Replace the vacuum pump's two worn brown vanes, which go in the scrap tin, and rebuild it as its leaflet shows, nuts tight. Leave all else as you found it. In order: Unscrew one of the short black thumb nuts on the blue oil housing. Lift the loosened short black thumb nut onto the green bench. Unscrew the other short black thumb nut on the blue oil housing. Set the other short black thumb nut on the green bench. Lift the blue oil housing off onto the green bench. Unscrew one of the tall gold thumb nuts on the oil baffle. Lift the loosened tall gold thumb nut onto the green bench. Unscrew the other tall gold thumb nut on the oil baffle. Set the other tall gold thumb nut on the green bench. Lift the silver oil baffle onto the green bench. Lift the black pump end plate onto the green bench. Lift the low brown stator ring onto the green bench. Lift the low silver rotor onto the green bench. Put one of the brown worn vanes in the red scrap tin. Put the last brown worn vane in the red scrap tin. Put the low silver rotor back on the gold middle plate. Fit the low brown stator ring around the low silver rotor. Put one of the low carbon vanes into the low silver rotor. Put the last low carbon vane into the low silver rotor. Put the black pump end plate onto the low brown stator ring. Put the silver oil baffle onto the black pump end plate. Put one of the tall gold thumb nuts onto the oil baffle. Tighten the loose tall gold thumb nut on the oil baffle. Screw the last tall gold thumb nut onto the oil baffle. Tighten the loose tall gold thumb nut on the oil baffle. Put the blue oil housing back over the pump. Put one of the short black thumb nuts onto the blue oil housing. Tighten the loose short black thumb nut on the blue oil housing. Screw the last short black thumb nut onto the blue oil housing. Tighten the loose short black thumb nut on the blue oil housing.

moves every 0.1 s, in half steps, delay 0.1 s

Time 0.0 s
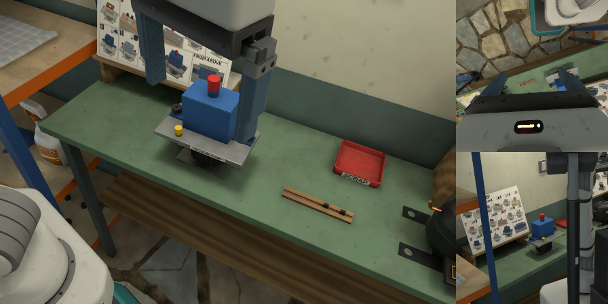C547 R496555312501600501423500564110e406517313

hold
B499500497
B497500489
B494500475
R500500498 B491500460
B488500445
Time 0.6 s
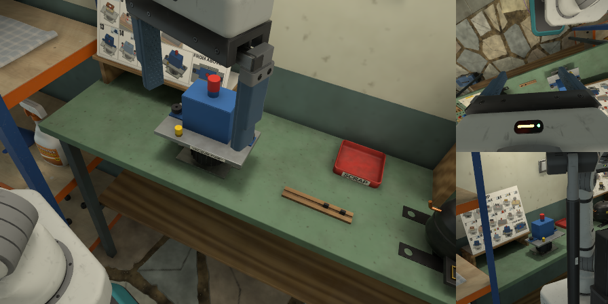C547 R495555308501600501425500566110e405517312

R500500498 B485501431
B483501418
B481502406
R500500498 B480502395
B479504387
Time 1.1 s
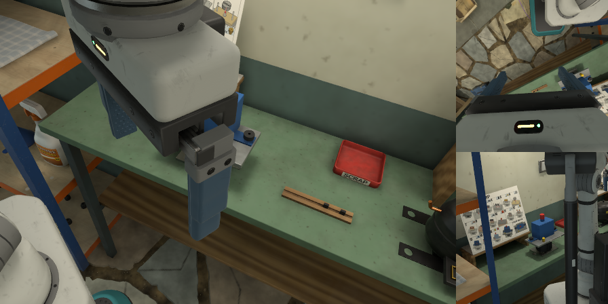C547 R489555286501600501438500579110e402517307

B479504385
R500498500500502500500 B480503383
R508502498 B479506387
R497500503500500500500 B477509397
B482504412
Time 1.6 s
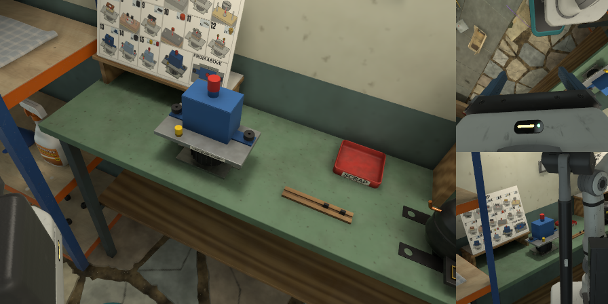C547 R471555254501600501467499594110e396517301

B486503419
B486508436
R490494511 B488508448
B493506460
B496507474
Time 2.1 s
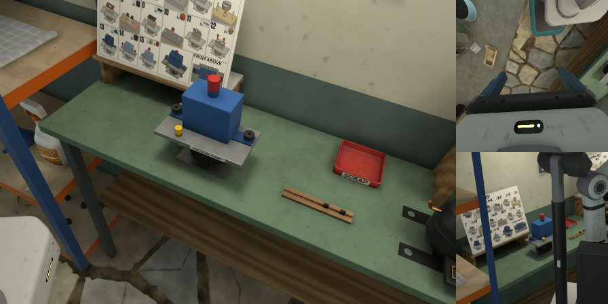C547 R453555234502600500489500599110e389517298

R500498506 B499509488
B505508494
B514508496
B523508496
B532507491
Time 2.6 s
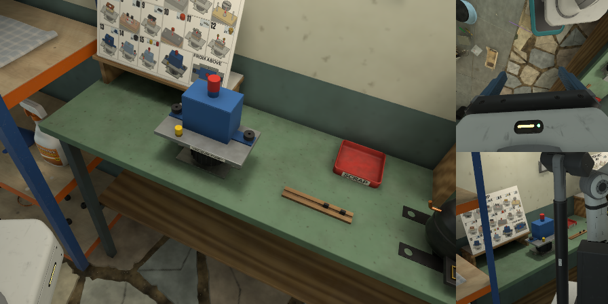C547 R455555233501600501490499600110e390517297

B540506488
B547506485
B551504484
B555504483
R500500500500498500500 B557503483
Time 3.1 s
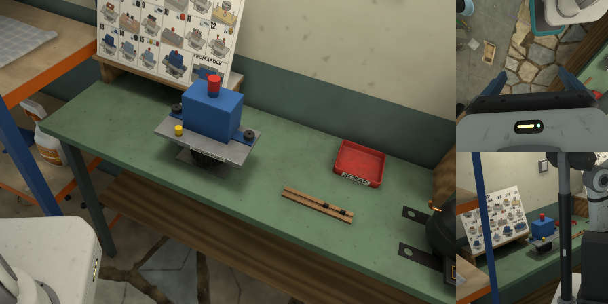C547 R478555237501600501489500599110e410517299

B556502483
B553502483
B550501483
B544500483
B537500483
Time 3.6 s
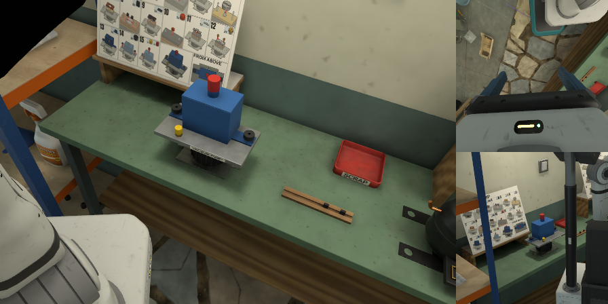C547 R505555240501600501488500599110e438517302

B529500484
B519500484
B509500484
hold
hold
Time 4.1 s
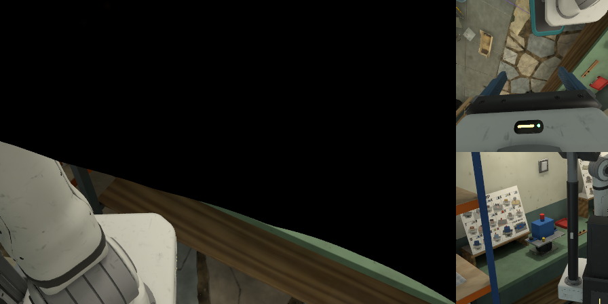C547 R514555240501600501489500599110e450517303

hold
hold
R500500500
hold
hold
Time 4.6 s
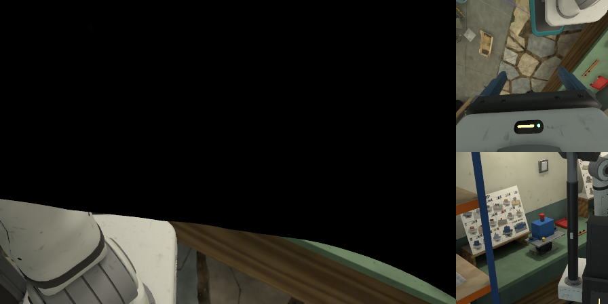C547 R514555239501600501490500600110e451517303

hold
R501502518500506500496 B500500500
R499504537500512500487
R501508560500520500500
R503512578500526500490
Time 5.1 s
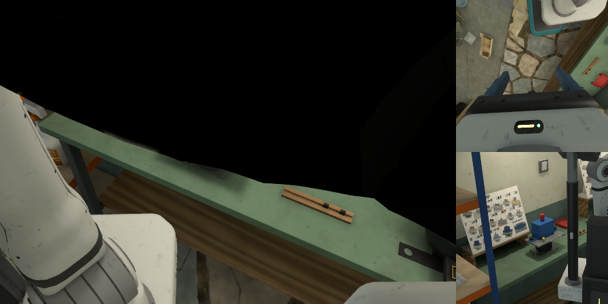C547 R514556245501600500496500600097e448517305

R502518598500532500500
R503522615500536500493
R503526623502540500500
R506526627502540500493
R504526627502540500500
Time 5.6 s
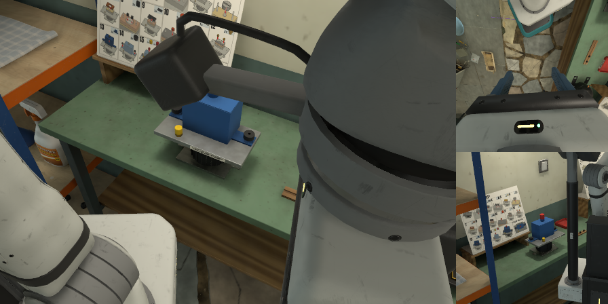C547 R514561273501600499528500596077e433521305

R503524625502540500494
R503524625504542499500
R506522627504542499494
R507526624502540500500
R508532622502540500494
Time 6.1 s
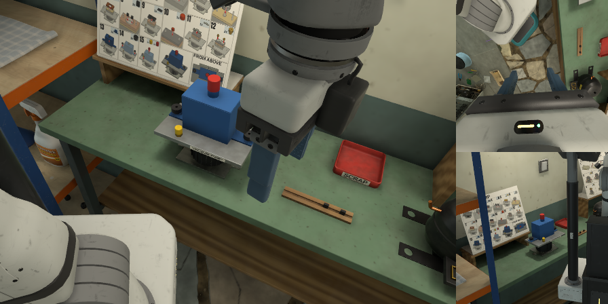C547 R515568307501600498561500579062e427522288

R508536620502540500500
R504536621504540499494
R503534623504540499500
R503532623502540500493
R505532623502540501500
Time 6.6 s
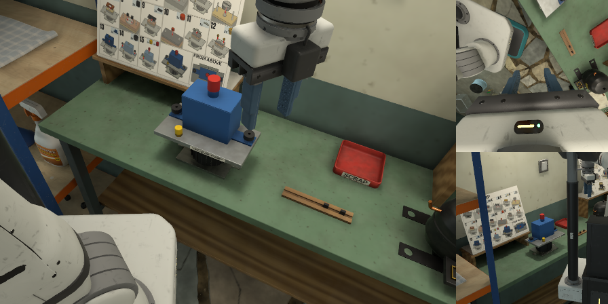C547 R516577340502600498585500552046e443518282

R506536622502540501497
R506540622502540500500
R505544625502538500500
R505546623502538500500
R506550614502536500500
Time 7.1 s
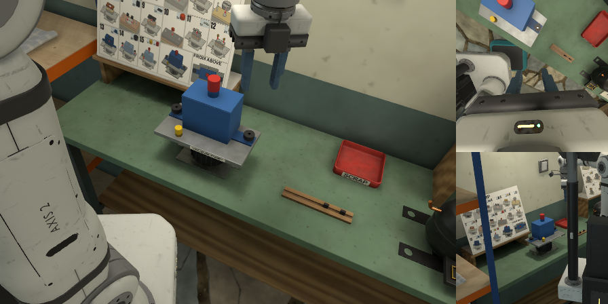C547 R518587373501600498598500519040e462516296

R507556593502530500500
R508562570502522500500
R506562540502514500500
R504558517
R501542506
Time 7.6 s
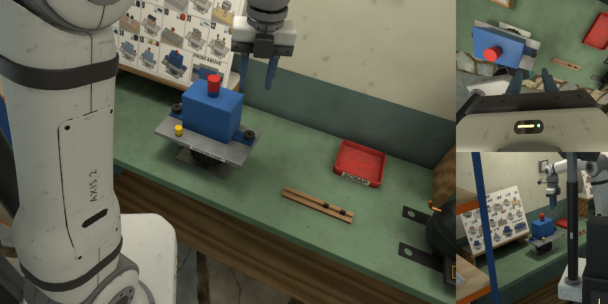C547 R519602392500600498600499498040e472519313

R500526502
R500514500
hold
hold
R500500500
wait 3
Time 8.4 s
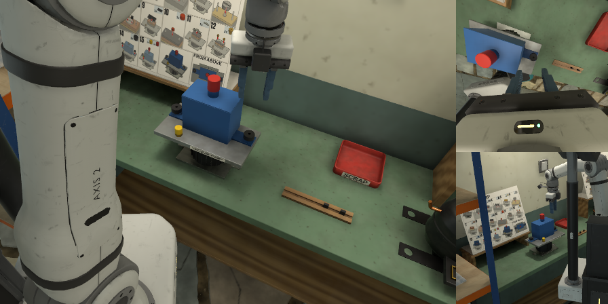C547 R520607392501600498600499498040e473519315

R504514501
R507530502
R505550503
R502568500
R500582500
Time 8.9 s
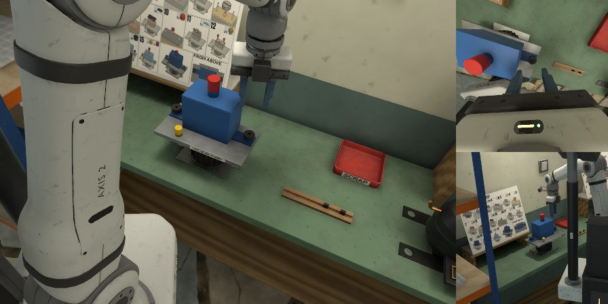C547 R520615392501600498600499498040e475520317

R500586500
R500574500
R500556498502500500500
R500534498
R500518498
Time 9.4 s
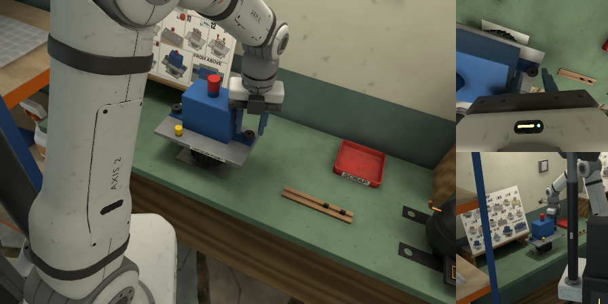C547 R520634392501600499600499498040e479523324

R500508500
R500504500500500500473
hold
hold
hold
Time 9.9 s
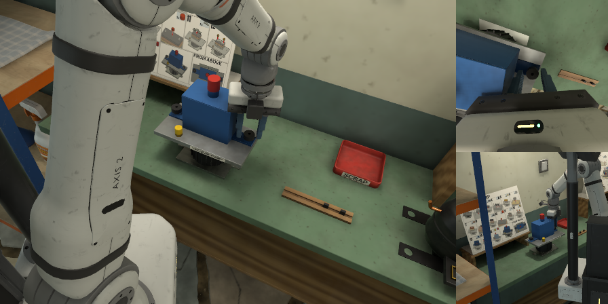C547 R521636392501600499600499498031e480523325

hold
hold
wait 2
R498500500500454500500
R498500500500406500500
R498500500500386500500
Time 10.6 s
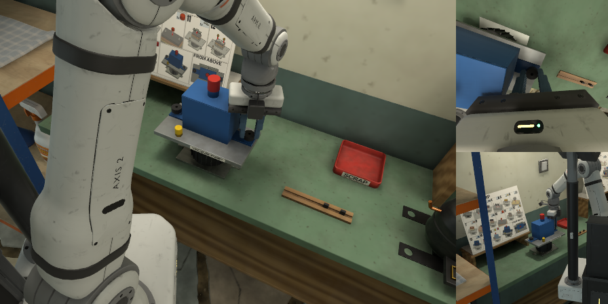C547 R521636392501600499600499510023e480523325

R498500500500384500500
R499500502500384500500
R499502502500382500500
R498502500500382500500
R498502500500384500500
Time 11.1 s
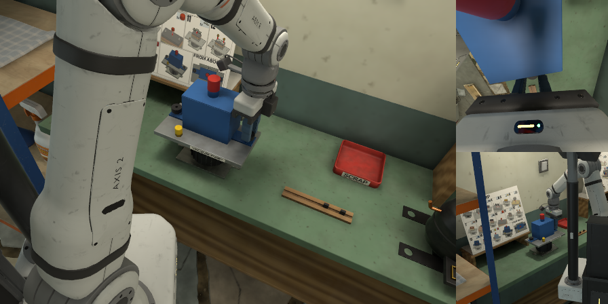C547 R520636389502600500541499591023e480523325

R498502500500384500500
R498502500500384500500
R498502500500382500500
R498502500500382500500
R496502501500384500500
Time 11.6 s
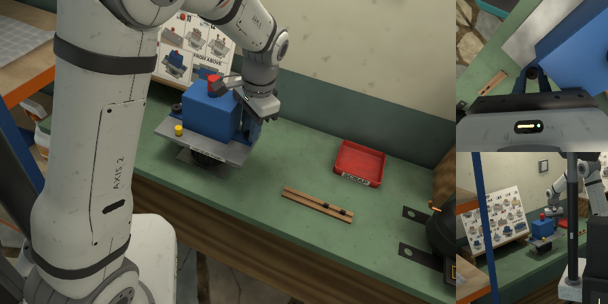C547 R522636387501600501440499580023e480523325

R496502501500384500500
R496502501500384500500
R496502501500384500500
R497502503500382500500
R497502503500382500500
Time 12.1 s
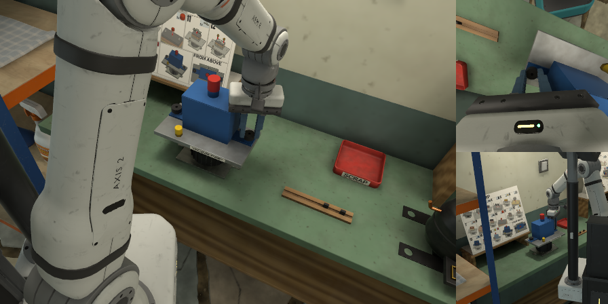C547 R524636388499600501401499488023e480523325

R497502503500384500500
R497502503500384500500
R497502503500384500500
R497502503500382500500
R497500503500382500500
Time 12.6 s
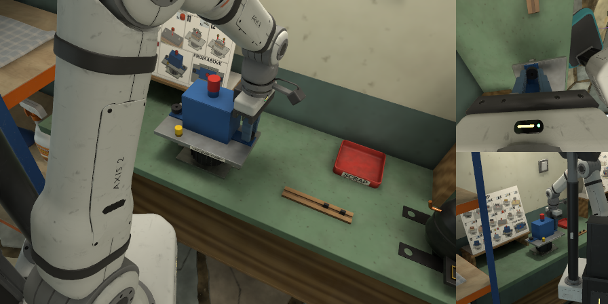C547 R525636391499600500462499407023e480523325

R497500503500384500500
R497500503500384500500
R497500503500390502500
R497500503500430502500
hold
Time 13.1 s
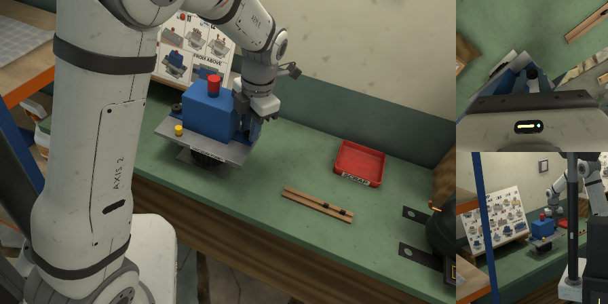C547 R523636393499600498561499421023e480523325

hold
R497500503500498502500
hold
hold
R500500500500500500500
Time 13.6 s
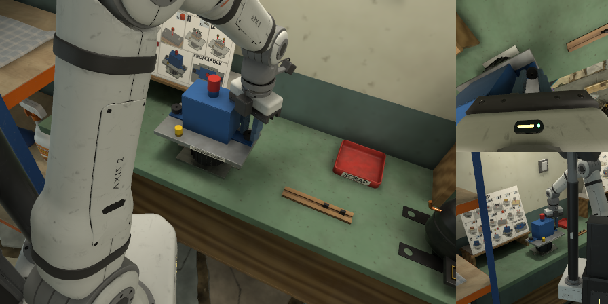C547 R523636393500600498570499429023e480523325

hold
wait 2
R498500500500500500515
R498500500500500500509
hold
R500500500
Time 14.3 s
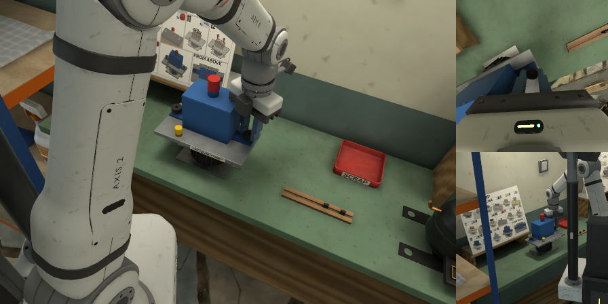C547 R523636393500600498570499429027e480523325

R502500500500504500500
R500500500500538500500
R498500500500582500500
R498500499500608500500
R500500498500616500500
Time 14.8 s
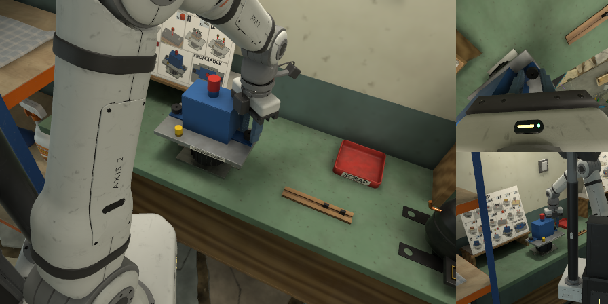C547 R523636393499600499547499412032e480523325

R500500500502616500500
R500500502500616500500
R500500500500616500500
R500500498500614500500
R500500498500614500500
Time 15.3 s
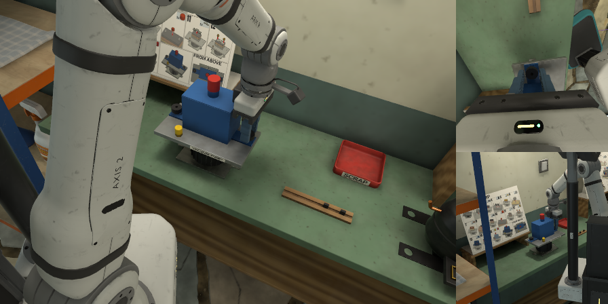C547 R525636390499600500446500416032e480523325

R500500500500616500500
R500500502500616500500
R500498500500616500500
R500498498500614502500
R500500498500614502500
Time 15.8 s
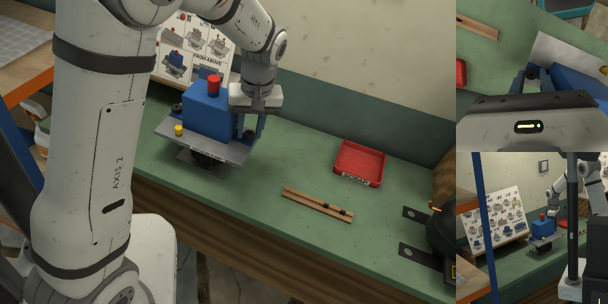C547 R524636388500600501400500506032e480523325

R500500500500616500500
R500500502500616500500
R500498502500616500500
R502498500500616500500
R500500500500614500500
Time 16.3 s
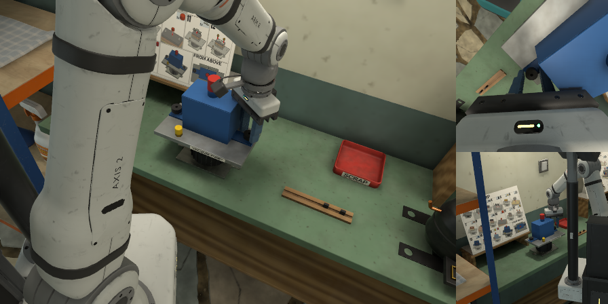C547 R521636388501600501456499590032e480523325

R498500500500614500500
R498500500500616500500
R500500500500616500500
R500500500500614500500
R500500500500614500500
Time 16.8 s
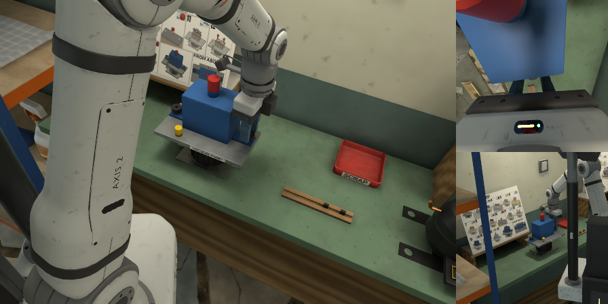C547 R519636390502600499557500582032e480523325

R500500500500616500500
R500500500500612500487
R500500500500578500500
hold
R500500500500506500500
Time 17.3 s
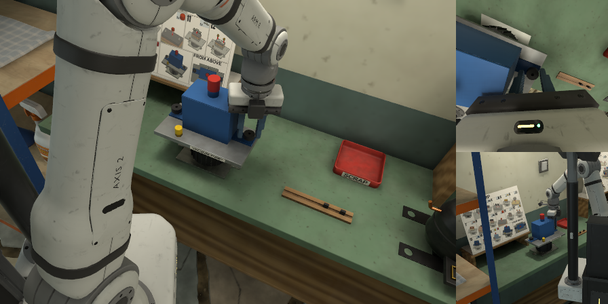C547 R520636392500600498600500502028e480523325

hold
hold
R498500499500500500495
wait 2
R498500499500452500500
R498500499500404500500
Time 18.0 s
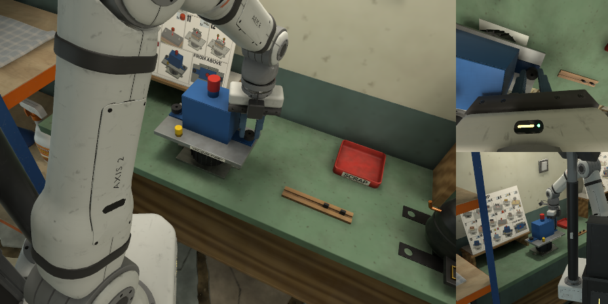C547 R521636392500600498600500501023e480523325

R498500500500384500500
R498500500500384500500
R498500500500384500500
R498500500500384500500
R500500500500382500500
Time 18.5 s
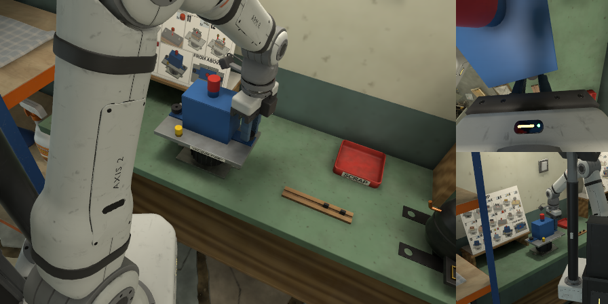C547 R520636390502600500550499587023e480523325

R500500500500382500500
R500498500500384500500
R500498500500386500500
R498498500500386500500
R498498500500384500500
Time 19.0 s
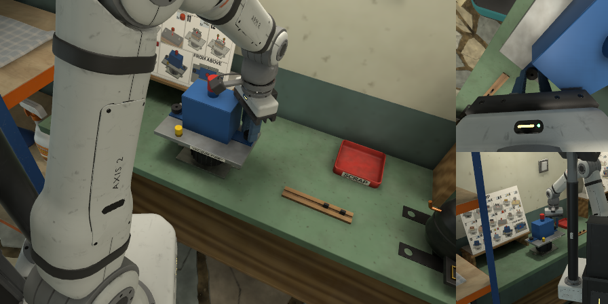C547 R521636387501600501449499586023e480523325

R498498500500384500500
R498498500500384500500
R498498500500384500500
R498500500500384500500
R498500500500386500500
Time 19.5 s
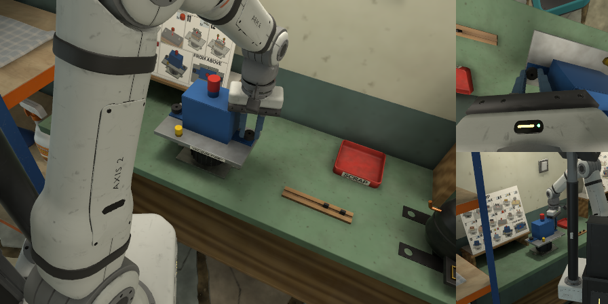C547 R524636388499600502400500497023e480523325

R498500500500386500500
R496500501500384500500
R496500499500384500500
R496500499500384500500
R496500499500384500500
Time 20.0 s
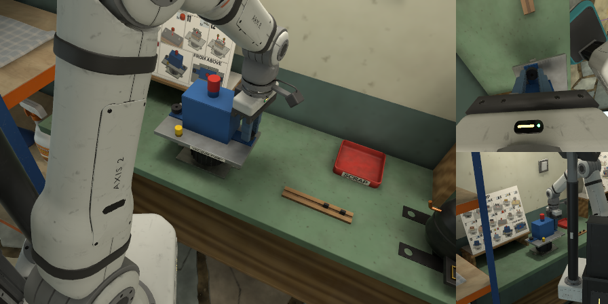C547 R525636390498600500453500412023e480523325

R496500499500384500500
R496498499500384500500
R496498499500384500500
R498498499500392500500
R498498499500432500500
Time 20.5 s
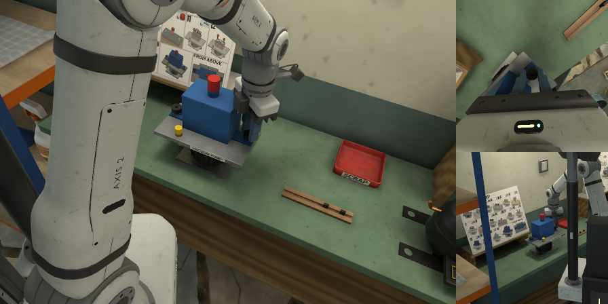C547 R523636393499600499554500416023e480523325

hold
R498498499500496500500
hold
hold
R500500500500500500500
hold
